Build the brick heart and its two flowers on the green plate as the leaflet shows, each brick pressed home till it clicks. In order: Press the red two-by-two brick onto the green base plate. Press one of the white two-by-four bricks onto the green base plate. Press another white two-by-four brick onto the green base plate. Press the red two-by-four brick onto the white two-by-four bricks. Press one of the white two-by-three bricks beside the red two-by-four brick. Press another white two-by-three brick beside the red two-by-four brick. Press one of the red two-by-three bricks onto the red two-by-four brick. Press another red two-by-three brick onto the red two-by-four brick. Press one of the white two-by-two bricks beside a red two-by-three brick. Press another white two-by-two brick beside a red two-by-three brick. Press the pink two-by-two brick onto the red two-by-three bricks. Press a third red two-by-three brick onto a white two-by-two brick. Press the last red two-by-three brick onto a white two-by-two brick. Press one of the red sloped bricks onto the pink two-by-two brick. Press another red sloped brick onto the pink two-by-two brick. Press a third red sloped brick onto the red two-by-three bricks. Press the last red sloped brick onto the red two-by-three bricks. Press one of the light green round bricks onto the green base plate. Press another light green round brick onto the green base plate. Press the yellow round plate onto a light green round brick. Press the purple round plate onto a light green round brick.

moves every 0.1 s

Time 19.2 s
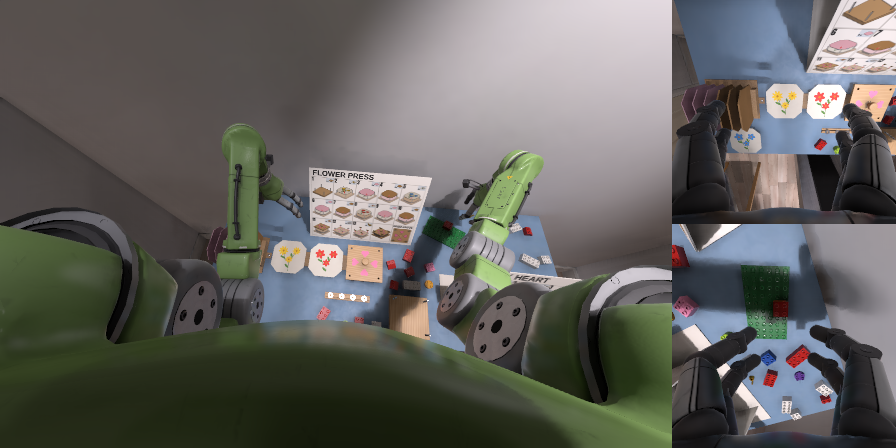C565 R629686347500600497547503588058t519462646i518537647m482537647r482463646e583622283 L458650330499600500599501489126t518574647i518426647m482426647r482574647e455611258

hold
R501499497500494500500t500501500i500499500m500499500r500501500
R503499494500486500500t500505500i500495500m500495500r500505500
R505501492500479500500
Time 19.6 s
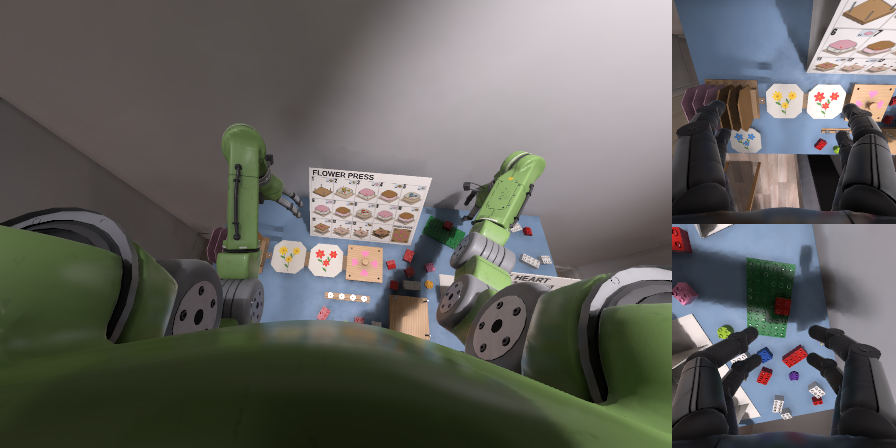C565 R629686346500600497534503594053t519465646i518534647m482534647r482465646e583622282 L458650330499600500599501489126t518574647i518426647m482426647r482574647e455610258

R506504491501474500500t500501500i500499500m500499500r500501500
R506506490501471500500t500506499i500490498m500491498r500509498
R505507490500469500500t500502500i500499500m500499500r500502500
R505507491500468499500t500505499i500493499m500493499r500507499
